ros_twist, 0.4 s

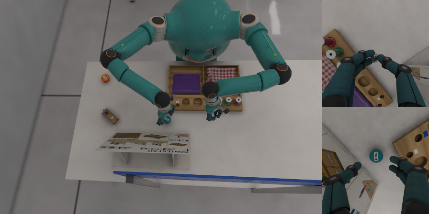R 511 -180 80, 1 0 -100, -85 53 0, 64, tips 0 -41 145, 12 40 147, -12 40 147. L 517 72 126, 17 21 -96, 78 -63 1, 7, tips 0 12 145, 12 -10 146, -12 -13 147. Base. Camera 884 -85 1216, -35 -10 -93, -5 99 -9

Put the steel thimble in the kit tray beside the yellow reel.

right_twist: {linear: {x: 0.000, y: 0.000, z: 0.000}, angular: {x: 0.00, y: 0.00, z: 0.00}}
right_gripper: {position: 0.064}
right_thumb: {thumb_x: 0.000, thumb_y: 0.000, thumb_z: 0.000}
right_index: {index_x: 0.000, index_y: 0.000, index_z: 0.000}
right_middle: {middle_x: 0.000, middle_y: 0.000, middle_z: 0.000}
left_twist: {linear: {x: -0.098, y: -0.016, z: -0.004}, angular: {x: 0.00, y: 0.00, z: 0.64}}
left_gripper: {position: 0.000}
left_thumb: {thumb_x: 0.000, thumb_y: 0.000, thumb_z: 0.000}
left_index: {index_x: 0.000, index_y: 0.000, index_z: 0.000}
left_middle: {middle_x: 0.000, middle_y: 0.000, middle_z: 0.000}
cmd_vel: {linear: {x: 0.000, y: 0.000}, angular: {z: 0.000}}
